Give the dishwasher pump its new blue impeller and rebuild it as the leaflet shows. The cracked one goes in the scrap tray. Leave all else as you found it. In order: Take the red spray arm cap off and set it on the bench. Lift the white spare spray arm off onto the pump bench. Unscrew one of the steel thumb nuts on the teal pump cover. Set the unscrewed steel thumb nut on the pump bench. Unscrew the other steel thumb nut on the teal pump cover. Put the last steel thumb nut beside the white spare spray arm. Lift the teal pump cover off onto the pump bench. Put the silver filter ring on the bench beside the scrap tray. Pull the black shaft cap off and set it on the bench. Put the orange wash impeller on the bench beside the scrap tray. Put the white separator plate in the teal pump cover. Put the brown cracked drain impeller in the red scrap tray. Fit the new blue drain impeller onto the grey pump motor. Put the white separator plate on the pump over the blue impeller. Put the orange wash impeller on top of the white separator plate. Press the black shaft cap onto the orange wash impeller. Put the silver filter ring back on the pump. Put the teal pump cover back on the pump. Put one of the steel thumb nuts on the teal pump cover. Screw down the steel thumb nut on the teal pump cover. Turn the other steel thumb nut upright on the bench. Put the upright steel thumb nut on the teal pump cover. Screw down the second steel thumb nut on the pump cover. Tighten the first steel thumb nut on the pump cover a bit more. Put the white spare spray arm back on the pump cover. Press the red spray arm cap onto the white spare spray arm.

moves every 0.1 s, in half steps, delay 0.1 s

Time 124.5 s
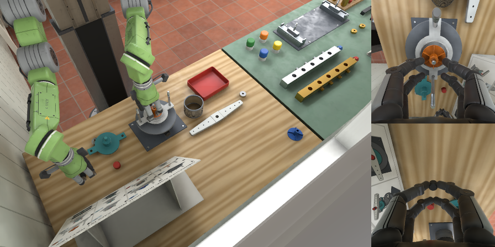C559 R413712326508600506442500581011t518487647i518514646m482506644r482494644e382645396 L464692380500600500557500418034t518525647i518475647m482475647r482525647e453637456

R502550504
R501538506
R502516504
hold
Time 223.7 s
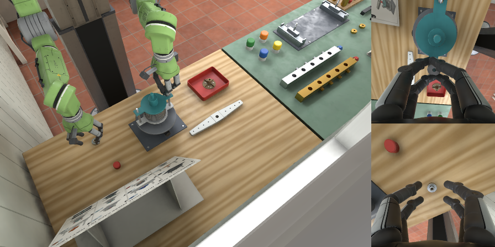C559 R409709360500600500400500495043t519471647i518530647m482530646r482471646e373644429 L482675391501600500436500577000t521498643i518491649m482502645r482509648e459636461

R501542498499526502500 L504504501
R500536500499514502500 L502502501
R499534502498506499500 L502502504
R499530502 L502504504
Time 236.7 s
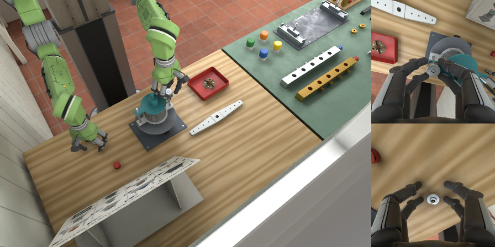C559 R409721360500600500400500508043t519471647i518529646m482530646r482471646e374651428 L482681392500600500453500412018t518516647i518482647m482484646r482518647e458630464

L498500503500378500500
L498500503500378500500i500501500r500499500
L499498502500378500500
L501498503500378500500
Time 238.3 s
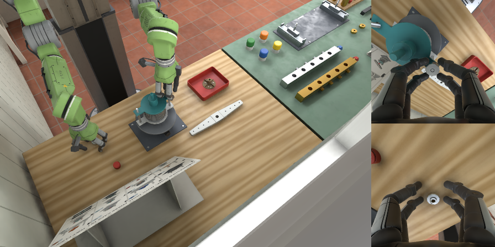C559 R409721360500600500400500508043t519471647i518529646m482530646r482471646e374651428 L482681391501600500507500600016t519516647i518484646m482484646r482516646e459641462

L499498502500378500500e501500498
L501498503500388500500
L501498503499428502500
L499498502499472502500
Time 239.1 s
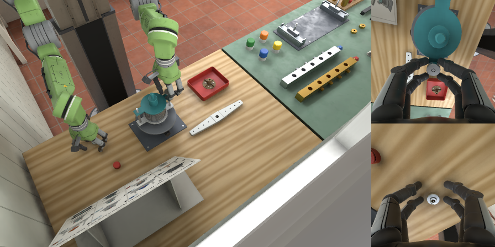C559 R409721360500600500400500508043t519471647i518529646m482530646r482471646e374651428 L483681391500600500436500577016t519516647i518484646m482484646r482516646e459642461

L501498503500506500500t500495500
L499498502500506500500t500495500i500505500m500504500r500495500
L499498502500508500500t500501500i500505500m500504501r500495500
L501500503500518500500i500505500m500504500r500495500
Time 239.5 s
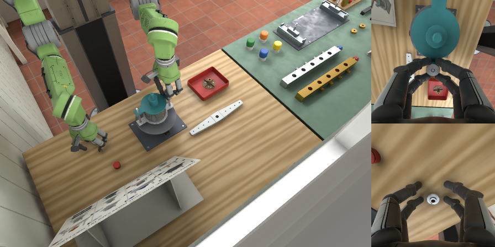C559 R409721360500600500400500508043t519471647i518529646m482530646r482471646e374651428 L483680391500600500440500580006t519511647i518489647m482488647r482510647e459642461

Re501502498 L501500503498556499500t500502500i500501500m500505500r500495500e499486504
L501500503498596499500i500499500m500506500r500500499
L498500503500616500500m500505500
L498500503500622500500t500495498i500508497m500505497r500493497
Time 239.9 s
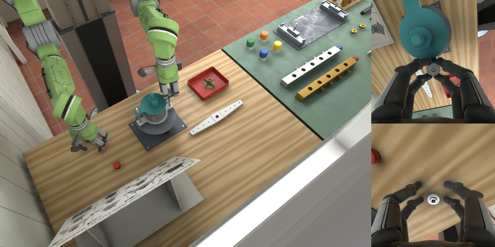C559 R409721360500600500400500508043t519471647i518529646m482530646r482471646e374651428 L482681390500600500495500600011t519514647i518487648m482493647r482509647e459638462

L498500503500622500500t500490496i500517493m500510494r500485494
L498498503500622500500t500486494i500524489m500516491r500479491
L498498503500622500500i500522490m500517491r500480491
L499496504498622499500t499490495i500520490
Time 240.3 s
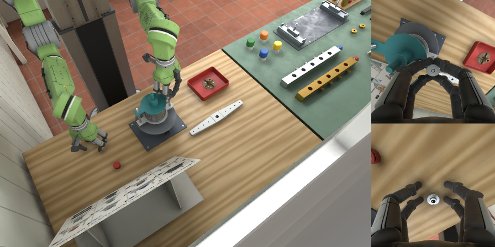C559 R409721359500600500400500508043t519471647i518529646m482530646r482471646e374651428 L481681390500600500575500566000t519507645i518493646m482496645r482503645e459635463

L499496504498622499500t499491496r500483491
L499496504500620500500
L499496504500620500500i500519490
L501496506498622499500m500516492
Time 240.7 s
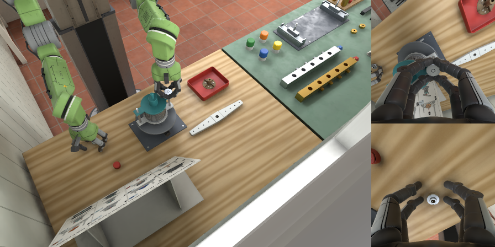C559 R409721360500600500400500508043t519471647i518529646m482530646r482471646e374651428 L481681391499600500599501484000t519506645i518494646m482497645r482503645e458631464

L501496506498622499500
L502496504500622500500
L502496504500622500500
L502496504498622499500
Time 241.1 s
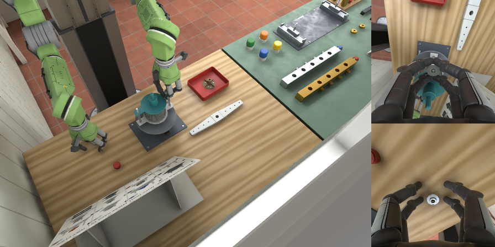C559 R409721360500600500400500508043t519471647i518529646m482530646r482471646e374651428 L481681392499600500549501413000t519506645i518494646m482497645r482503645e458627464

L502496504498622499500e499494502
L502496504498620499500
L501496503498622499500e501498498
Re502494497 L501496503500622500500e501504498
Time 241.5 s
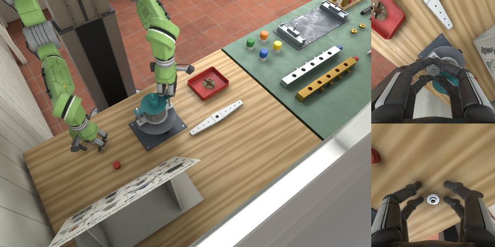C559 R409721360500600500400500508043t519471647i518529646m482530646r482471646e374651428 L482681392499600500463500407000t519506645i518494646m482497645r482503645e458626465

L501496503500622500500
L501498503500620500500e501498498
L501496503498622499500
L501496503500614500500
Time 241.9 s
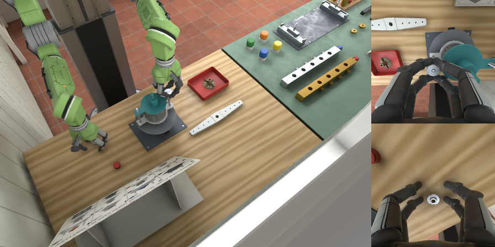C559 R409721360500600500400500508043t519471647i518529646m482530646r482471646e374651428 L483681392500600500405500470000t519506645i518494646m482498645r482503645e458626465

L499496502500572500500e502494497
Re502496497 L499496502499528502500
hold
Lt499492496i500517492m500512493r500485492
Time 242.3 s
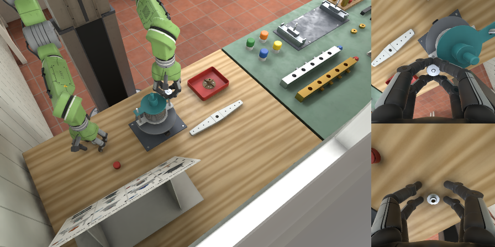C559 R409720360500600500400500508043t519471647i518529646m482530646r482471646e374650428 L483681392499600500400499503000t519506645i518494646m482498645r482503645e458624465

Lt499494497i500515493m500511494r500487494
Lt499494498i500514494m500510495r500488495
Lr500488494
L499494502r500487494
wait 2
L499496502500498500500t499495498i500513494m500509496r500489495
L499496502501496498500t499500499i500504497m500500498r500498498
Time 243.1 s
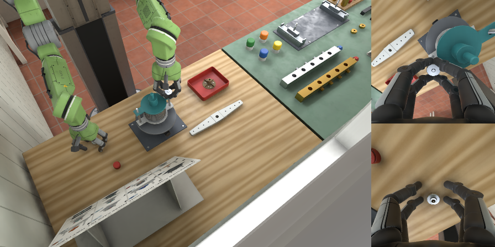C559 R409721360500600500400500508043t519471647i518529646m482530646r482471646e374650428 L483681392499600500400499502000t519507646i518494647m482497645r482504646e458624465

L499496502501494498500t499507500i500494499m500491500r500509500
L499496502500494500500t499509501i500490500m500488501r500512501
L499496502498492499500t499509501i500490500m500487502r500513501
L498498503500482500500i500492501m500490502r500510501
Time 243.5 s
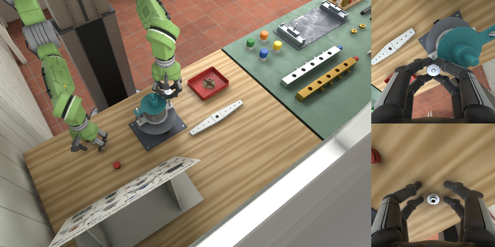C559 R409721360500600500400500508043t519471647i518529646m482530646r482471646e374650428 L483680391500600500400500498011t519514646i518487646m482488646r482512646e458624465

L498500503500444500500t500501500i500497500m500496500r500505500
L501500503500402500500i500500501m500501500r500501500
L501500503500382500500i500501500m500502500r500498500
L501500503500380500500
